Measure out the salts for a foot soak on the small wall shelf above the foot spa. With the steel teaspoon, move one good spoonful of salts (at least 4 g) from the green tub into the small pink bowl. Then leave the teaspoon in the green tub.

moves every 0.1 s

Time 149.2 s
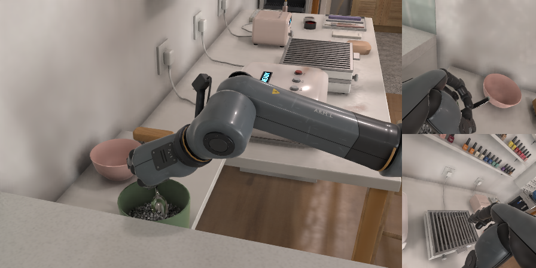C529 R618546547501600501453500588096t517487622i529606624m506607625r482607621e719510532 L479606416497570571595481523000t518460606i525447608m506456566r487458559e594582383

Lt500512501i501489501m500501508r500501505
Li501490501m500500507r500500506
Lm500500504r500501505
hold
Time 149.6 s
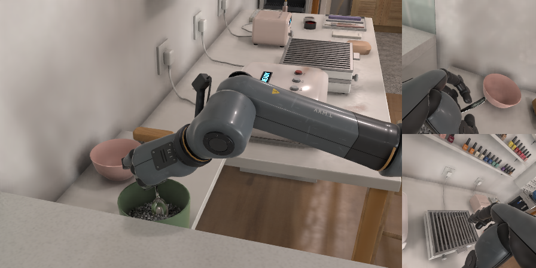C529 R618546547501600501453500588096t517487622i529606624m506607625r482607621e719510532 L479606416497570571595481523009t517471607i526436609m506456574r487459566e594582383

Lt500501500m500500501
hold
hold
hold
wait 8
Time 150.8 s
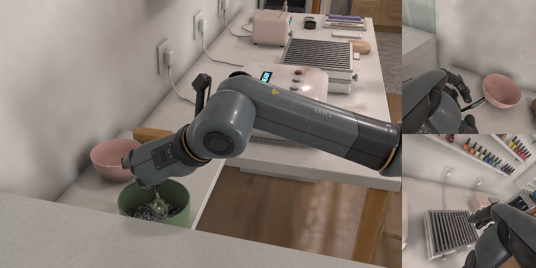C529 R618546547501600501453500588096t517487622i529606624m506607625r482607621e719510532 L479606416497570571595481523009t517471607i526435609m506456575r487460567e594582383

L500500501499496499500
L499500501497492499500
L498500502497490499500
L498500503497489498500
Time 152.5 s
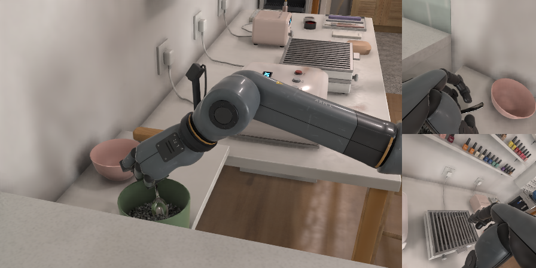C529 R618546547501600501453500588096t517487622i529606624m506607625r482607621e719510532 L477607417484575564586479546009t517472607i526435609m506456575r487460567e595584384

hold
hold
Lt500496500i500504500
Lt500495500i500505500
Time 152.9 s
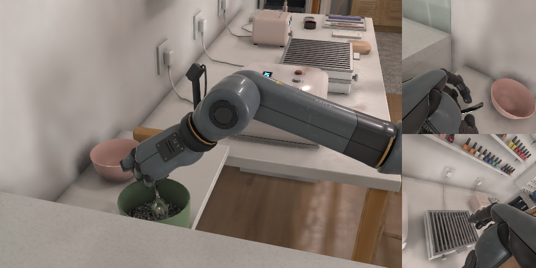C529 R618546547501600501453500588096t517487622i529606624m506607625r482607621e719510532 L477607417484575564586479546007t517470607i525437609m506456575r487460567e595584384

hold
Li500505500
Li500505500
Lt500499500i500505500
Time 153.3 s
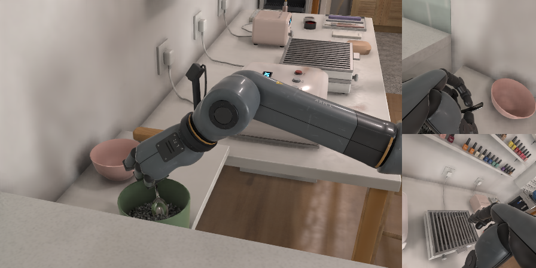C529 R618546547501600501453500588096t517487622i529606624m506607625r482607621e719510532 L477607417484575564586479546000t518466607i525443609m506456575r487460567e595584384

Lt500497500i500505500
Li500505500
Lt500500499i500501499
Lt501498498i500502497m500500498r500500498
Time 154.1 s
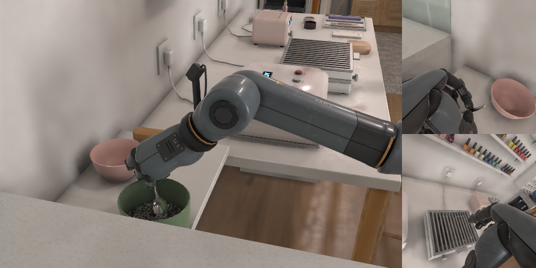C529 R618546547501600501453500588096t517487622i529606624m506607625r482607621e719510532 L477607417484575564586479546000t518464607i524447609m506456571r487460563e595584384

L500499500t500497499i500503498m500500497r500500497
L500496500t500497499m500500497r500500497
L500493500i500504498m500500497
L500491500t500498500m500500497r500499498
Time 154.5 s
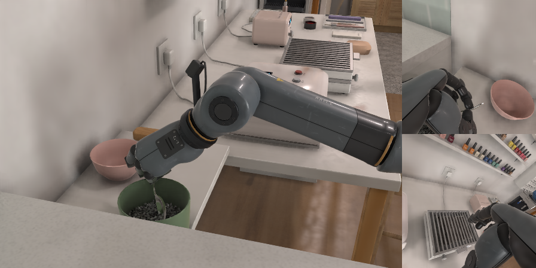C529 R618546547501600501453500588096t517487622i529606624m506607625r482607621e719510532 L477605417484575564586479546000t517463606i524448608m506456567r487460560e595583384

L500489500
L500487500m500499498r500499499
L501488500t501497500r500499499
L501493501i500503498
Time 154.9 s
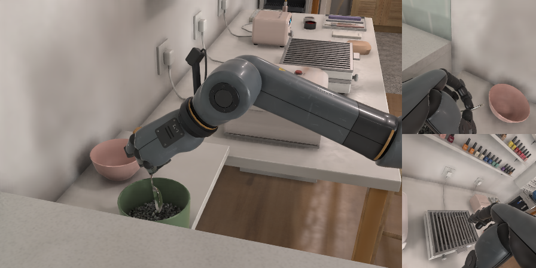C529 R618546547501600501453500588096t517487622i529606624m506607625r482607621e719510532 L478600417484575564586479546000t517462607i524448609m506455565r487458558e594582384

hold
L500500500
hold
hold
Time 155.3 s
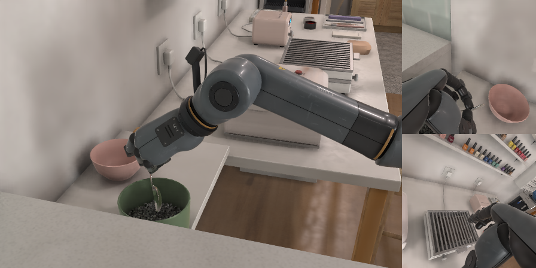C529 R618546547501600501453500588096t517487622i529606624m506607625r482607621e719510532 L478600417484575564586479546000t517462607i524448609m506455565r487458558e594582384

L503500500501499505500
L507501501502498510500
L509501501503497513500
L509501501504496515500
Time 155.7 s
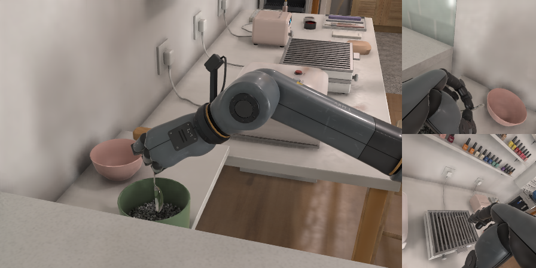C529 R618546547501600501453500588096t517487622i529606624m506607625r482607621e719510532 L480600417471570565587491549000t517462607i524448609m506455565r487458558e601588382

L509501501505495515500
L509501500505494515500
L508502500504493514500
L506502500504493514500
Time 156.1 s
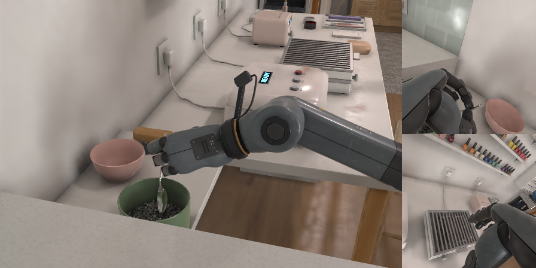C529 R618546547501600501453500588096t517487622i529606624m506607625r482607621e719510532 L483600417450557566582506557000t517462607i524448609m506455565r487458558e612599385

L504503500504492514500
L504506500504491513500
L503508500504491510500
L502508501504492508500t500499500
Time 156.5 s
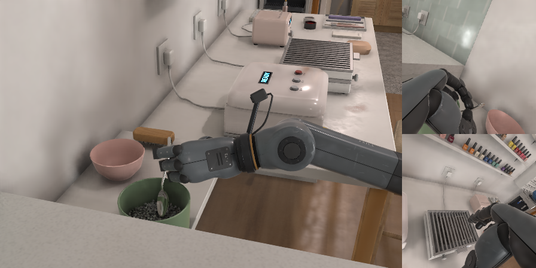C529 R618546547501600501453500588096t517487622i529606624m506607625r482607621e719510532 L483602416433543561572515568000t517462607i524448609m506455565r487458558e620607398

L501506502502495505500i500501500
L500503501t500501500i500499500
Lt500501500i500498500
Lt500502500
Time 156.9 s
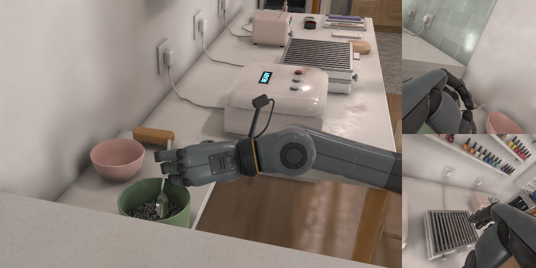C529 R618546547501600501453500588096t517487622i529606624m506607625r482607621e719510532 L483604416430540559569516570000t517463607i524447609m506455565r487458558e621608404

Lt500503500i500498500
Lt501506500i501493500m500500502r500500501
Lt500511500i501487500m500501505r500501505
Lt500512500i501486500m500500506r500502506
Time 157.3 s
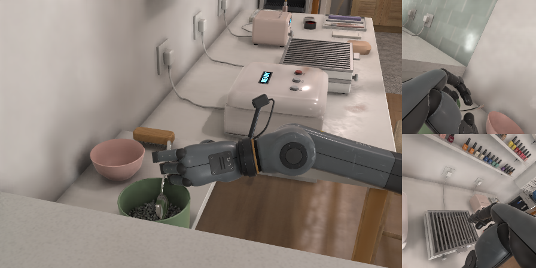C529 R618546547501600501453500588096t517487622i529606624m506607625r482607621e719510532 L483604416430540559569516570008t517471607i525437609m506456568r487459561e621608404

Lm500500506r500501505
Lm500500505r500500504
Lt500501501r500500503
L501499499m500500502
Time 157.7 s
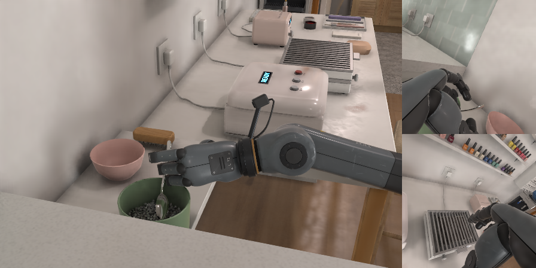C529 R618546547501600501453500588096t517487622i529606624m506607625r482607621e719510532 L483604416430540559569516570017t517477607i526431609m506456574r487460566e621608404

L505497496m500500501
L509493493
L514489489
L518487486t500503500i500497500
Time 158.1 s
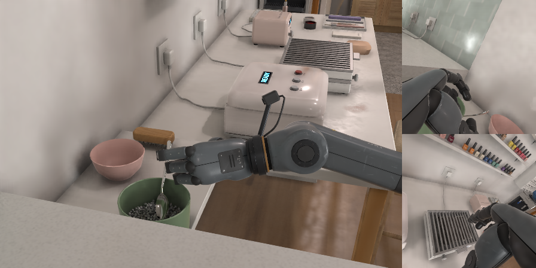C529 R618546547501600501453500588096t517487622i529606624m506607625r482607621e719510532 L488600412430540559569516570017t517477608i526431609m506456574r487460567e624609401

L520486483t500508501i501492500e516501478
L520486483t500513507i501487507e517500477
L517489486t500513509i501490508
L512492490i500494507
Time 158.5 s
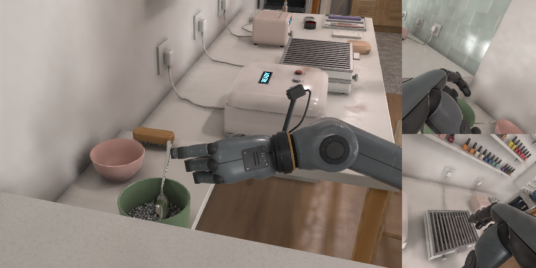C529 R619546547501600501453500588096t517487622i529606624m506607625r482607621e719510532 L496595405430540559569516570037t517490615i527418616m506456574r487460567e631609392

L506496495i500496503
Li500498502
hold
hold
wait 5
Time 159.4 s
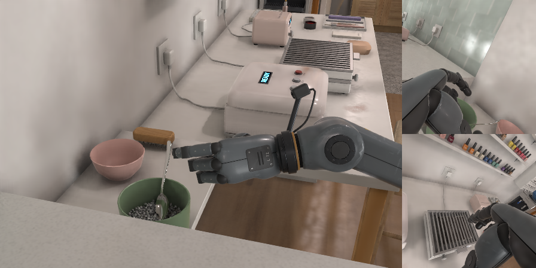C529 R618546547501600501453500588096t517487622i529606624m506607625r482607621e719510532 L497594405430540559569516570041t517493617i527415619m506456574r487460567e632609391

hold
hold
hold
hold
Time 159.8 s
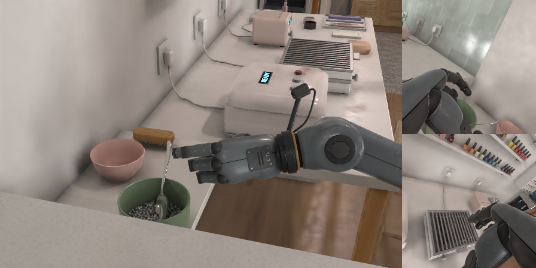C529 R619546547501600501453500588096t517487622i529606624m506607625r482607621e719510532 L497594405430540559569516570041t517493617i527415619m506456574r487460567e632609391

Lt500501501i500498501m500500502
Lt500505504i501493504m500499514
Lt500512506i501486506m500488534
Lt500516504i501484504m500458546
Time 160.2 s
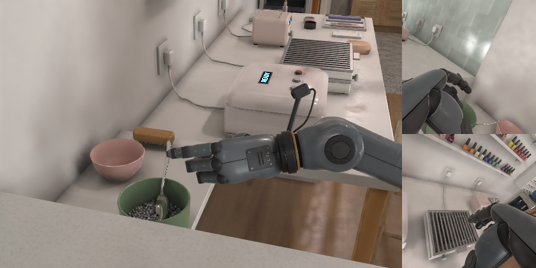C529 R619546547501600501453500588096t517487622i529606624m506607625r482607621e719510532 L497594405430540559569516570057t517501622i528403624m506452599r487460567e632609391

Lt501513501i501487500m500445534
Lm500450516
Lt500505499m500472502
Lm500488500
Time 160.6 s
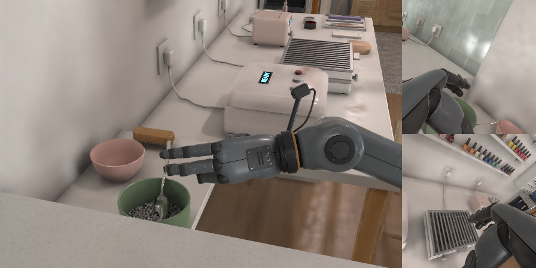C529 R618546547501600501453500588096t517487622i529606624m506607625r482607621e719510532 L497594405430540559569516570096t517512622i529394623m506396625r487460567e632609391

hold
hold
L500500500496502502500t500498501i500505502m500501500
L500500501490504504500t500493502i499512502m500507500
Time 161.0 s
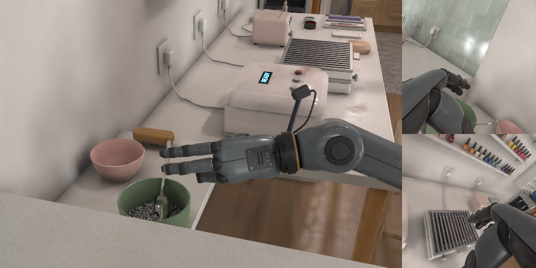C529 R618546547501600501453500588096t517487622i529606624m506607625r482607621e719510532 L497594405431541559570521568096t517513622i529396624m506394625r487460567e632609390

L500499501485506507500t500488502i498516502m500511500
L500499500481508510500t500486501i499512500m500511500
L500499501477510511500i499509499m500511499
L501500501475510512500i499509499m500511499
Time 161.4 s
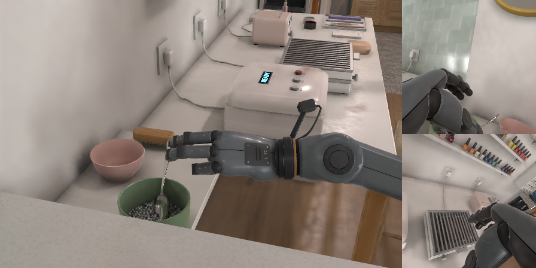C529 R618546547501600501453500588096t517487622i529606624m506607625r482607621e719510532 L496594405431548553572551547071t517498626i527413625m506408624r487460567e633606381

L501500501474511512500i499511500m500512500
L500500502474511512500t500498498i499512500m500512500
L500500502474511512500t500492499i499512500m500512500
L500501503474511512500t500488500i499510500m500512500
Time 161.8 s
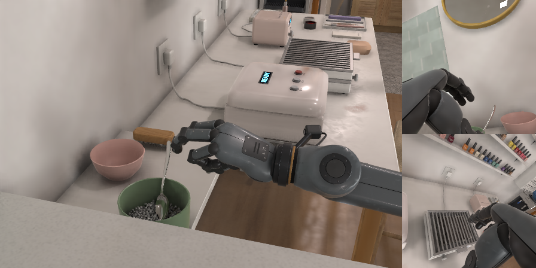C529 R618546547501600501453500588096t517487622i529606624m506607625r482607621e719510532 L496594406428555544564576510051t517492623i526427625m506423624r487460567e632600371

L500501503474511512500t500488500i500505500m500511500
L500501503474511512500t500488500i500503500m500505500
L500500503475512512500t500489500m500504500
L500501503475512512500t500498500i500503500
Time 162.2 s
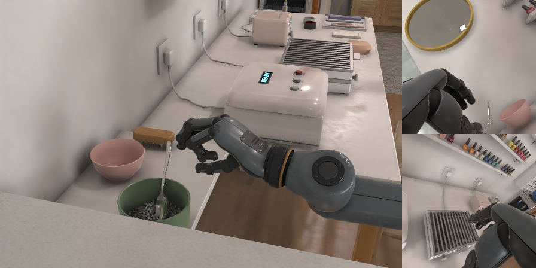C529 R618546547500600501453500588096t517487622i529606624m506607625r482607621e719510532 L496594407424555534546583468031t517478624i525432625m506431624r487460567e629593364

L500502503474511512500t501488498i499508498m500508498r500500498
L500502504474511512500t500497500i500501500m500501500r500500501
L500502504474511512500t500492498i500502499m500503499r500500499
L499502505474511512500t499502501i500495501m500496501r500500501e489487494
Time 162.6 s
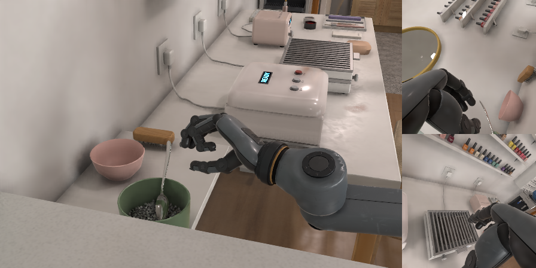C529 R618546547500600501453500588096t517487622i529606624m506607625r482607621e719510532 L496595408418552525522569431021t517472622i525435624m506435624r487460566e624587359

L499502504474511512500
L499502504474511512500i500497501
L499502505474511512500
L499502505474511512500
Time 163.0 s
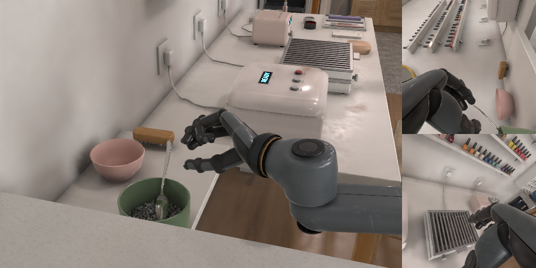C529 R618546547501600501453500588096t517487622i529606624m506607625r482607621e719510532 L495596410412543520498538407027t517475624i525432625m506432624r487460567e619580356

L499503505474511512500
L499503506474511512500
L498503506474511511500
L498503506474511511500
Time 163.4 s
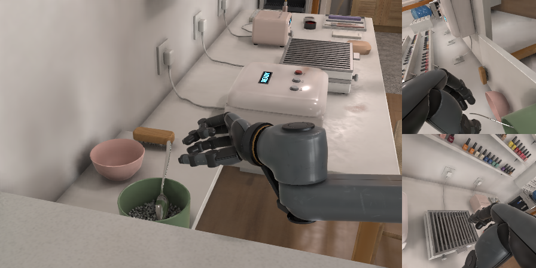C529 R618546547501600501453500588096t517487622i529606624m506607625r482607621e719510532 L494597413408534519479496402027t517475624i525432625m506432624r487460567e615573354

L498503506474511512500
L498502506475510512500
L498502505478509510500
L498502505482508508500
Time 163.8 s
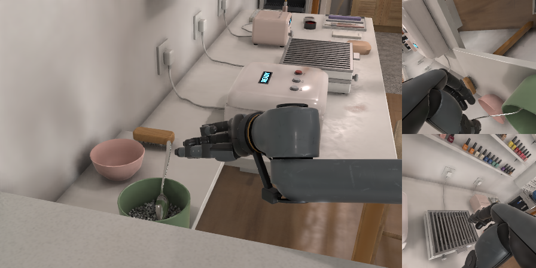C529 R618546547501600501453500588096t517487622i529606624m506607625r482607621e719510532 L493598416406524522469458415027t517475624i525432625m506432624r487460567e610565353

L498502504486506506500
L499501502490504504500
L500500501495502502500
hold
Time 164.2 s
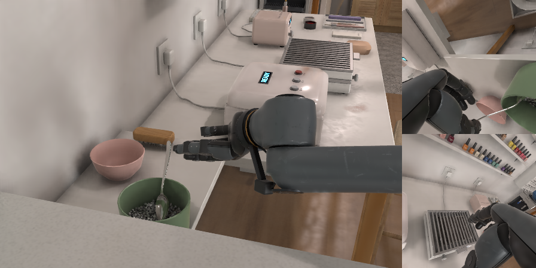C529 R618546547501600501453500588096t517487622i529606624m506607625r482607621e719510532 L492598417405521524468446422027t517475624i525432625m506432624r487460567e608561353

hold
hold
hold
hold
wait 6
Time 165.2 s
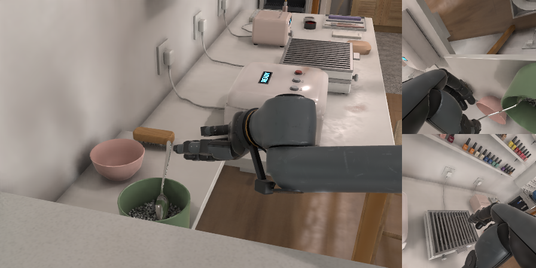C529 R618546547501600501453500588096t517487622i529606624m506607625r482607621e719510532 L493598417405522524468446422027t517475624i525432625m506432624r487460567e608561353

L496500500
L491500501
L489500502
L489500501
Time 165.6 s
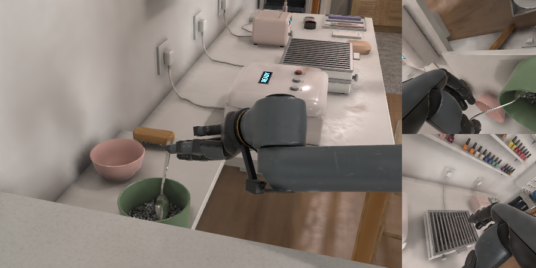C529 R618546547501600501453500588096t517487622i529606624m506607625r482607621e719510532 L489598418405522524468446422027t517475624i525432625m506432624r487460567e605561355

L490499501
L492499501
hold
L499500500
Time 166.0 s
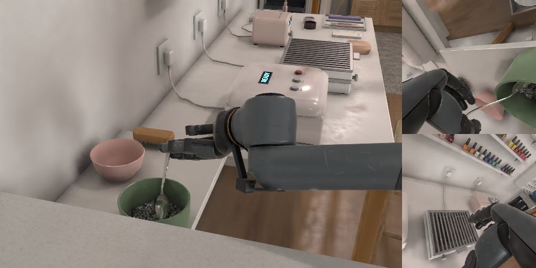C529 R618546547501600501453500588096t517487622i529606624m506607625r482607621e719510532 L486598418406522524467446422027t517475624i525432625m506432624r487460567e603562357

L500500500
Lt500494500i499506500m500504500
hold
Lt500494500i499506500m500505500
Lt500495500i499506500m500505500
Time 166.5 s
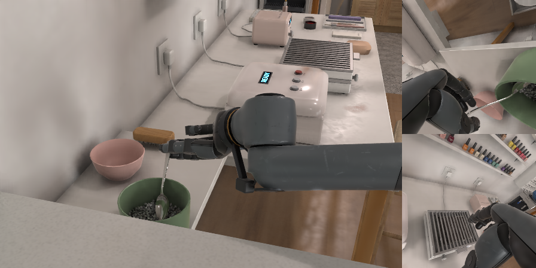C529 R618546547501600501453500588096t517487622i529606624m506607625r482607621e719510532 L486598418405522524468446422017t517470624i525437625m506436624r487460567e603562357

Lt500496500i499506500m500505500
Lt500495500i499506500m500505500
Lt500495500i499507499m500505500
Lt500495500i499506499m500505500
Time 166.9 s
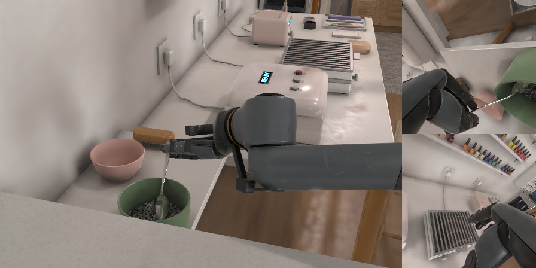C529 R618546547501600501453500588096t517487622i529606624m506607625r482607621e719510532 L486598418405522524468446422005t517464624i524445625m506442624r487460567e603562357

Lt500495500m500505500
Lt500500499i500501500m500505500
Lt500496498i500503499m500501499
Lt501488496i499507498m500503498r500500498
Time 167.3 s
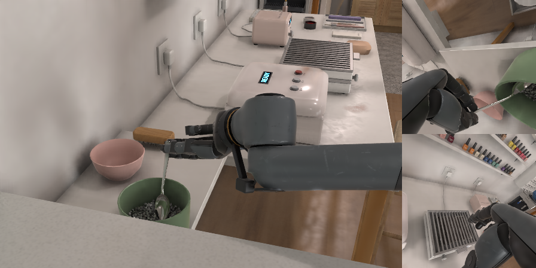C529 R618546547501600501453500588096t517487622i529606624m506607625r482607621e719510532 L486598418405522524468446422000t517463624i524446625m506447625r487460567e603562357

Lt502481493i499510496m500505496r500500497
Lt503480492i499511495m500507496
L500497500t503482493i499512495r500500497
L500493500502499501500r500500497
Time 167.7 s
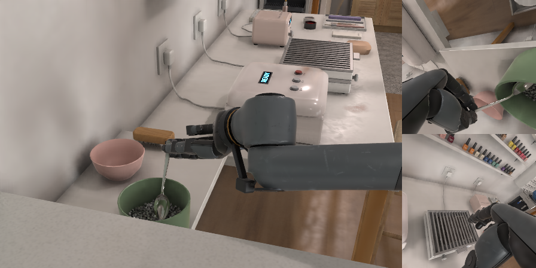C529 R618546547501600501453500588096t517487622i529606624m506607625r482607621e719510532 L486598418405522524468446422000t516460623i524447625m506447624r487460564e603562357

L500490499504498501500
L499489498505497501500r500500497
L498489497507496502500
L497489496511494503500
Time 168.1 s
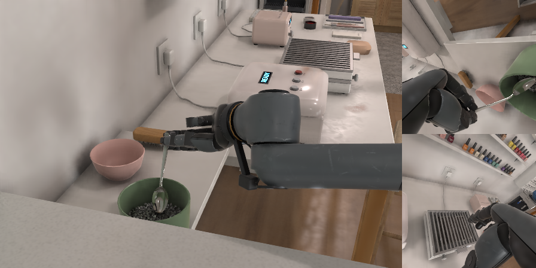C529 R619546547501600501453500588096t517487622i529606624m506607625r482607621e719510532 L485593417404518522472452417000t516460623i524447625m506447623r487460560e604563357

L497490495512493503500r500499497
L497494495511494503500
L498496496508495502500
L499499498504497501500
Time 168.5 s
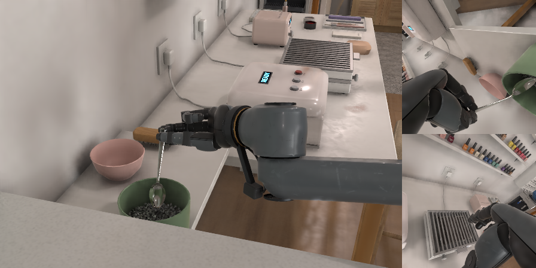C529 R618546547501600501453500588096t517487622i529606624m506607625r482607621e719510532 L484590415402512515482466408000t516460623i524447625m506447623r487459557e608570357

Lr500498499
hold
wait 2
L501499500
L501499501
